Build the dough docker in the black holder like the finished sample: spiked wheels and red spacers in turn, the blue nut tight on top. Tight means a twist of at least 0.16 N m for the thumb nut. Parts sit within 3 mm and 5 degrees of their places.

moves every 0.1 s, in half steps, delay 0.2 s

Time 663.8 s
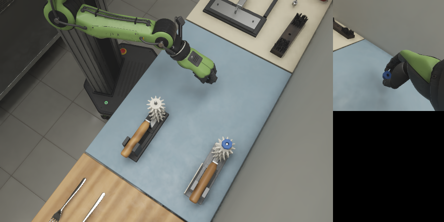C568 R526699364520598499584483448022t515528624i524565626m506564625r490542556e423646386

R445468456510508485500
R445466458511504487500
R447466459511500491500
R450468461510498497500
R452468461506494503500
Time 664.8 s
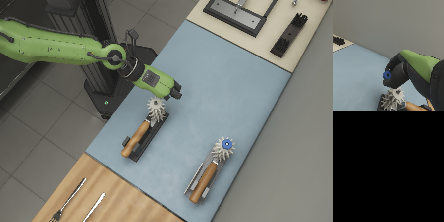C568 R498680342519598511587488452022t515528624i524565626m506564625r490542556e406597339

R472492479481484530500
R480502482490496517500
R487504487
R491500495498500502500
hold
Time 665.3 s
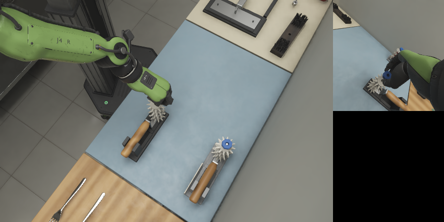C568 R491679336497600499593503462022t515528624i524565626m506564625r490542556e421578328

hold
Rt501510498i499493498m500496499r500501500
R502500502
R500504500502500498500
R496512498503500494500
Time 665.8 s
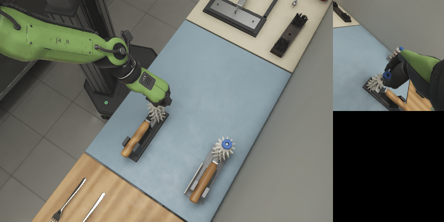C568 R491679336496600499593503463022t515527624i524564626m506565625r490543556e421577328

R496514500503500494500
R498508502502500496500
hold
R502500500
hold
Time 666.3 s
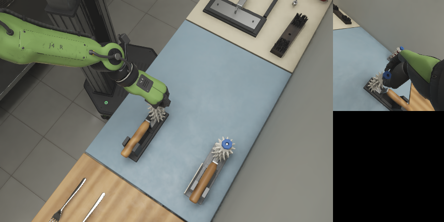C568 R490681336500600501593500463022t515527625i524564626m506564625r490543556e415582330

R500502500500500498500
R498510500499500494500
R496514500499500492500
R498514502499500494500
R500510502498500496500
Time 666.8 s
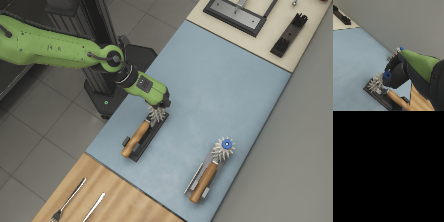C568 R490683336503600501593497463022t515527625i524564626m506564625r490543556e411587333

hold
R500502500
R500502500500500500500
hold
R498500500492512501500t501505499i499497499m500498499
R500498502479534506500t500501500i500500501m500499500
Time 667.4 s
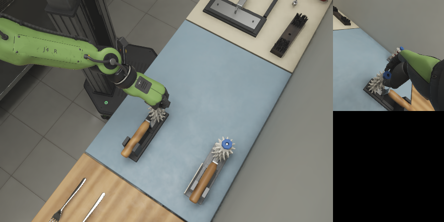C568 R490684336505600500593495463022t515527624i524564626m506565625r490543556e408591335

R502496504479556508500t500499500i500501500m500501500
R500498502496572502500
R500500500510582495500
R502500496515588490500
R504500496515592490500t501501500i500499500m500499500
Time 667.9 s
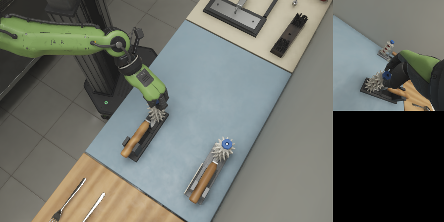C568 R490684336499600491567494426026t514525625i524566626m506566626r490543556e404615350

R502500496513594491500t501502500
R498498498511592493500
R496498498508586495500
R498498498504580496500
R500500496502570498500m500497499
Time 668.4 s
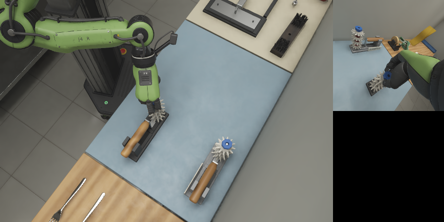C568 R490684336505600502487503401024t515526625i524565626m506567626r490543556e417633363

R500500498500554500500t500494500i500508500m499505499r500499501
R498500498500532500500t500491499i500509499m499507498r500498505
R496500498500496502500t500493499m499507498r500497507
R498496496498446502500t500497500i500503500m500503500r500498506
R500496496496410502500r500499505
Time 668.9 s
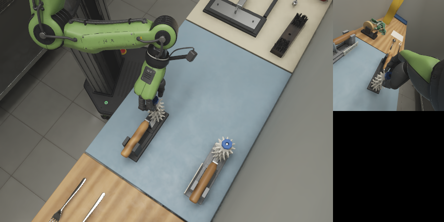C568 R490684336508600501443505418037t515521624i524572625m506573625r490542559e426638366

R500498498492398505500m501499501
R500500502489394507500t500501500r500500502
R502500504487392509500
R505500506483392512500
R503500506481392512500
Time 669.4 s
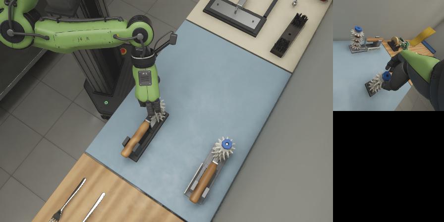C568 R490684336501600498524498403040t515519625i524574626m507574625r490540565e407622355

R501500506481392512500
R500502504481394512500
R500502504483396510500t500505500i500494500m500495500
R498502504483396510500
R496500502486416505500t500505500i500494500m500495500
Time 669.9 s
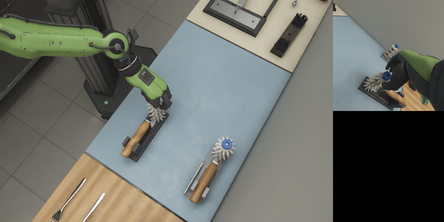C568 R490684337500598480595494469039t515520624i524574626m507574625r490540566e405598339

R498500500494458503500t500504500i500496500m500495500
R498498500500488500500t500502500i500499500m500499500
R500498502t500504499i499497499m500498499
R500500502502512500500t501509498i499495499m499496499r500501498
R502500500506538499500t501513497i499492498m499493498r500500497
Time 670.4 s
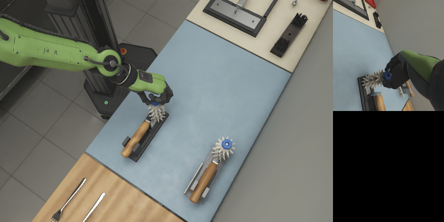C568 R490684337508596474598497517026t515526625i524567626m507567625r490540566e409589334

R504498498510562497500
R502498498513580493500t502512497r500500497
R500498498515588490500r500500497
R500498498517594488500t502510498m500496499
R502500498519600488500t502509498r500500497
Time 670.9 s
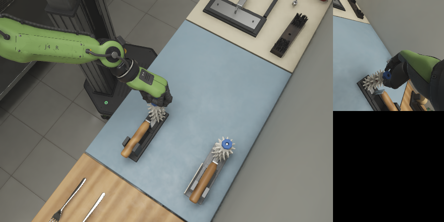C568 R490684336499598481594494466022t514528624i524565625m506565625r490540562e404602342

R502500496519604488500t502508498i499494499m500497499
R502500496517602488500t502507498i499495499m500498499r500501497
R502500496515600490500t502506499i499496499
R500500496511598493500t503505499m500499500r500502499
R498500496509594493500
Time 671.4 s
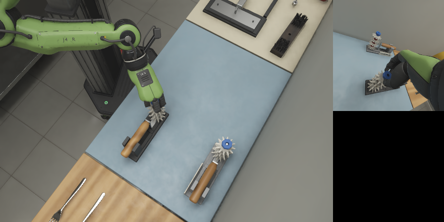C568 R490684336503600500517499401022t514528624i524565626m506565624r490541557e409626358

R498500498506584495500r500501501
R498500498502574500500
R500500498500558500500t501503500i500497500
R500500498500534500500t500501500i500499500m500499500r500500499
R500500498500494502500t500499500i500501500m500502500r500500499
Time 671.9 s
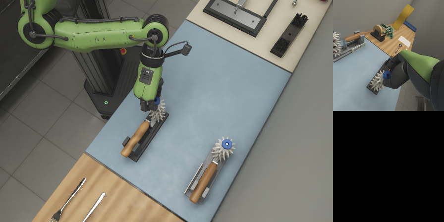C568 R490684336508600501450505414023t515527624i524565625m506565625r490543558e425638366

R498498496498446502500t500497500i500503500m500503500
R498498496496412502500t500496500i500504500m500505500
R500498500493396507500t500494500i500508500m500506500r500499502
R502498502489392509500t501494499m500505500r500499505
R504500504487392509500t501497500i500504500r500499505
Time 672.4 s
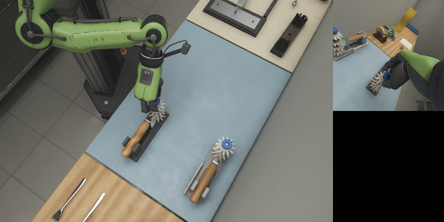C568 R490684335505600502484502401031t514523624i524569626m506569625r490543557e414630361

R503500506485392512500r500499505
R501500506483394512500r500499504
R501500506481392512500r500499503
R501502506481392512500r500500502
R500502504481394510500t500506500i500493500m500496501
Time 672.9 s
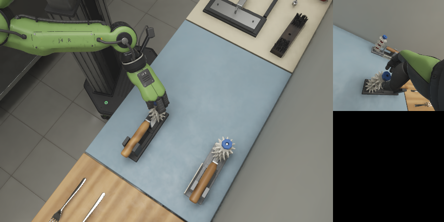C568 R490684336498599488575494434039t515519624i524574626m506573625r490541564e403608346

R498502504483398508500r500500501
R496500502486418505500i499493499m500495500
R498500502494458503500t500505500m500495500
Rt500502499i500497499m500498499
Rt500506499i500496500m500497499r500500498
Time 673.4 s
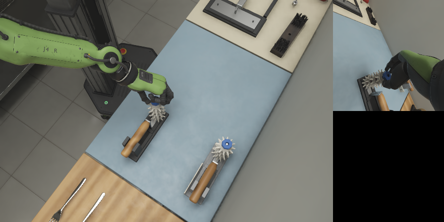C568 R490684337507596474599497515028t515525624i524567625m506569626r490540566e409589334

R500498500502512500500t501510497i499494499m500496498r500500497
R502500500506538499500t501512497m500496498
R504500498510562497500t501512497i499492498m500495498r500500497
R502498498513578493500r500500497
R500498498517588490500t502511498
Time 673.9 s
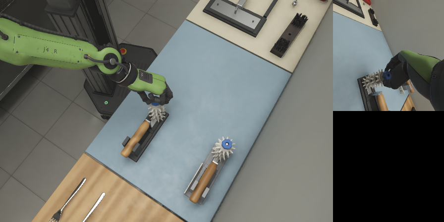C568 R490684337503597476600496497023t514528624i523565625m506566624r490540563e406595337

R500500498517594488500r500500497
R502500498517598488500t503511497m500495499
R502500496517602488500t503510497i499494498m500496499r500501497
R501500494517604488500t503509498
R500500496515602490500t503508498m500497499r500501498
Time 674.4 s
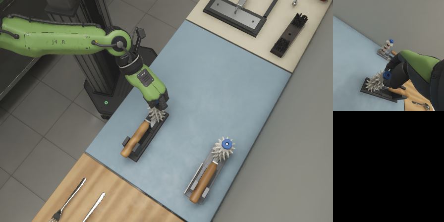C568 R490684336499600493561495421022t514528624i524564625m506565624r490540559e404618352

R500498496511598493500t503509498r500501498
R500498498509592493500t503510498
R498500498506584495500t503511497i498493498m500496499r499501499
R498500498502574498500
R498500498500556500500t501506499i499497499m500497500
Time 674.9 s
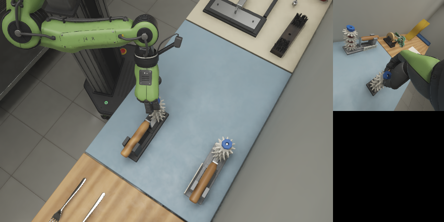C568 R490684336507600502474504404022t515528624i524564625m506566624r490542556e420635364

R498500498500534502500t500501500i501500500m500499500r501500500
R498500498500514502500t500499500i501501500m500502500
R498500500500504500500t500498500i500503500m500503500
Rt500497500i500504500m500504500
Rt500494500i500508500m500506500r500499502
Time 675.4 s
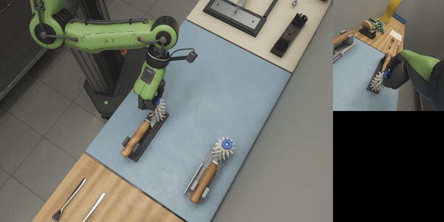C568 R490684336507600500441505419025t515526624i524565625m506566624r490543556e427638366

Rr500499505
Rt500497500m500504501r499499506
Rr500499506
R500500498500480500500i499501500r500499505
R500498496500440502500r500499504
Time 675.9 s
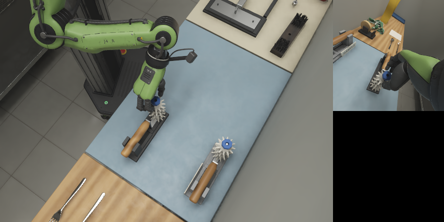C568 R490684336508600500441505420038t515520624i524573625m506573625r490541561e427638366

R500496498496410504500
R500496502492398505500
R502498504491396507500
R504500504487394509500
R505502506485394512500
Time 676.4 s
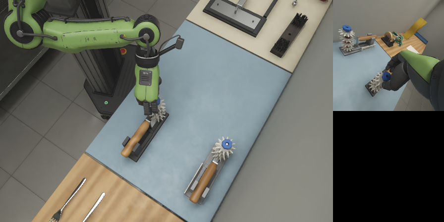C568 R490684335503600500505500400039t515520624i523574625m506574625r490540566e410627358

R503502506483394512500
R501500506483394512500
R498502504481396512500
R500502502481396510500t500505500i500496500m500495500
R500502502483398508500
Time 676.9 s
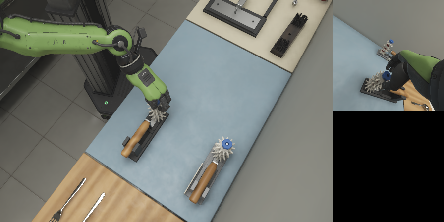C568 R490684337498599484587493451039t515520624i523574625m506574625r490540566e403603343

R498500502488420505500i500496500m500495500
R498500500494460503500t500504500i500496500m500495500
R498500500i500496500
Rt500499500i500501500m500499500
R500498500504512500500t501504499i500499500m500498499
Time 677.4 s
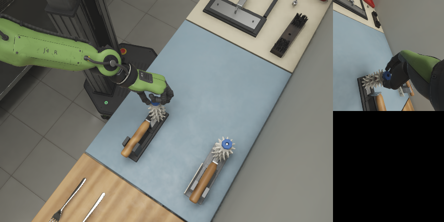C568 R490684337507596474599497516027t515526624i523568625m506567625r490540566e409590334

R502500498508538499500t501509498i500497499m500496498r500500497
R504500498510562497500t501512497i500494499m500494498
R502498500514578495500m500494498r500500497
R500498500515588490500t501511498i499495499m500493498r500500497
R502500498517594488500t502511498
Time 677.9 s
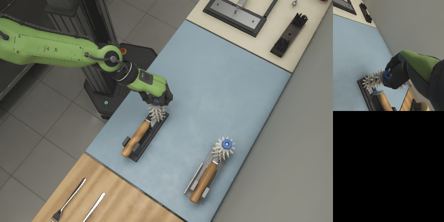C568 R490684336501598479598495482023t515528624i524567625m506566625r490540563e405598339

R502500498517600488500i499495499r500500497
R502500496517602488500t502511497r500501497
R502500496517602488500
R500500496515602490500t502509498r500501498
R500500496513600493500i499496499r500501498
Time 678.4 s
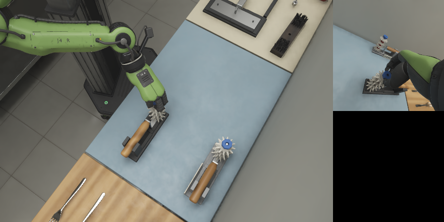C568 R490684336500600496544496410022t514528624i524566625m506566625r490541559e406622355

R500500496509594493500m500495499
R498500498506584495500t502509498i499497499r500501499
R498500498502574500500r500501499
R500500498502556500500t501505499i500498500m500498500
R500502498500532500500t500501500i500499500m500499500r500499500
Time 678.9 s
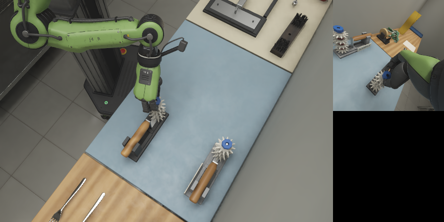C568 R490684336508600502460505409023t515528624i524566625m507565625r490542556e423637365

R498500498500496500500t500499500i500501500m500501500r500499501
R498498498500446502500t500498500i500503500m500503500
R500498496496410504500t500497500i500504500m500504500
R500500498492398505500t500494500i500506500m500507500r500500502
R502500502491394507500t500495499i500505500r500499505
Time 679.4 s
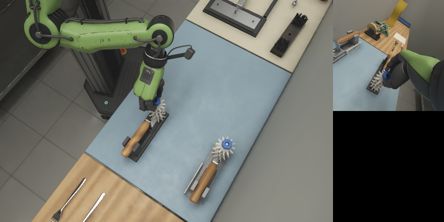C568 R490684335506600502466504406028t514525625i524568625m507567625r490542557e418634363

R503500506487392509500t500496499m500504500r500499505
R503500506483392512500t500499500r500499506
R503500506481392512500r500499505
R503500506481392512500t500501500
R500500504481392512500t500501500
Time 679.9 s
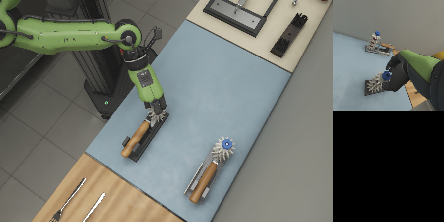C568 R490684336498600492560495420040t515519624i524573625m507573625r490540563e403613349

R500502504483396510500t500505500i500495500m500495500
R500502504483398508500
R498500502486416505500t500505500i500495500
R498500502494458503500t500504500i500495500m500495500
R498500502500488500500t500504500
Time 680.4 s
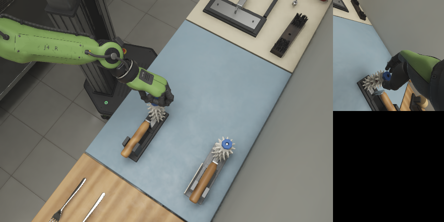C568 R490684337505597475600496504031t515523624i524569625m507569625r490540566e409590335

Rt500501500i500499500m500499500
R500498500502512500500t501505499i499498499m500499499r500500499
R502500500506538499500t501510497i499496498m500497498r500500497
R504500500510562497500t501512497i499494498m499495498
R502498498514578495500r500500497
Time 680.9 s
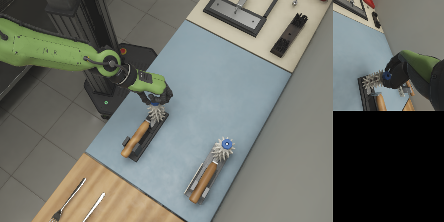C568 R490684337506597475600496509025t515526624i524566625m507566625r490540565e408592336

R500498498515588490500i499494499m500495499r500500497
R502500498517594490500
R502500498517598488500t503510498i499493499m500495499r500500497
R502500496519604488500t503506499i499495499m500497499r500501497
R500500496517604488500t503508498
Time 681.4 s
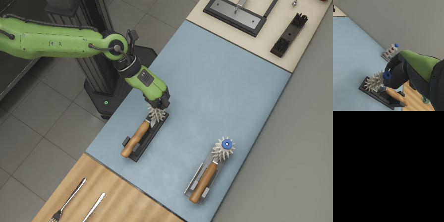C568 R490684336499599489575494434022t514528624i524566625m506565624r490540561e403612349

R500500496515602490500t503509498i499495498m500497499r500501498
R500500496511598493500i499494498r500501498
R498500498510592495500
R498500498506584495500t503510497m500496499r500501499
R500500498502574498500t503511497r500502499
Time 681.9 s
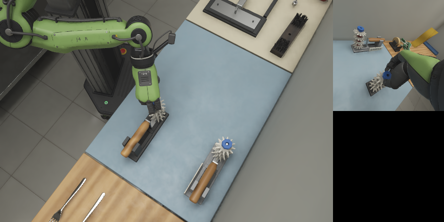C568 R490684336505600502490503401022t514528624i524565625m506565624r490542557e416633362

R500500498500558500500t502506499i500497500m500498500r500501500
R500500496500534502500t500501500i500499500m500501500r500499500
R500500496500514502500t500499500i500501500m500502500
Rt500498500i500503500m500503500
Rt500497500i500505500m500504500
